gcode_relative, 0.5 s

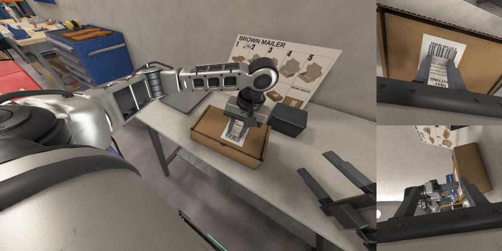R 396 -130 986, 64 77 0, 0 0 -100, 80. L 432 76 936, 1 0 -100, -10 99 0, 30. Base. Head 36 48. Camera 104 46 1281, 54 39 -74, 59 -81 0

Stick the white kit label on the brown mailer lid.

T2 G91 G1 X-19.6 Y-1.3 Z9.4 A0.0 B0.0 C0.0 S29.9
